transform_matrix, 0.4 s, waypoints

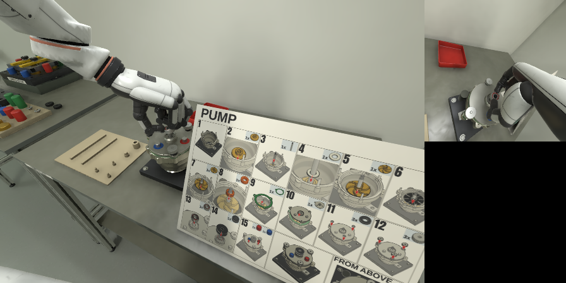R 542 -6 1006, 2 -5 -100, 42 -90 5, 9, tips 24 45 154, 25 86 157, 9 64 89, -15 61 79, -31 60 72. Camera 136 -216 1321, 76 17 -63, 18 -98 -5
matrix: 0.905 0.425 0.019 0.542 0.425 -0.904 -0.047 -0.006 -0.003 0.051 -0.999 1.006; gripper: 0.009; thumb: 0.024 0.045 0.154; index: 0.025 0.086 0.157; middle: 0.009 0.064 0.089; ring: -0.015 0.061 0.079; little: -0.031 0.060 0.072

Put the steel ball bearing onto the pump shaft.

matrix: 0.905 0.425 0.019 0.543 0.426 -0.904 -0.047 -0.006 -0.003 0.051 -0.999 1.004; gripper: 0.000; thumb: 0.025 0.049 0.153; index: 0.026 0.083 0.156; middle: 0.009 0.064 0.090; ring: -0.014 0.060 0.079; little: -0.030 0.059 0.072
